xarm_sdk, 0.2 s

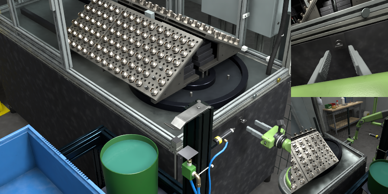R 438 -340 97, 100 0 0, 0 -100 0, 52. Camera -389 986 1351, 62 -53 -58, -67 -74 -4
arm.set_servo_cartesian([438.3, -340.1, 97.1, -25.2, -89.8, -154.5])
arm.set_gripper_position(425)

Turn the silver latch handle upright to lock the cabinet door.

arm.set_servo_cartesian([441.6, -339.6, 97.0, -68.4, -89.9, -111.3])
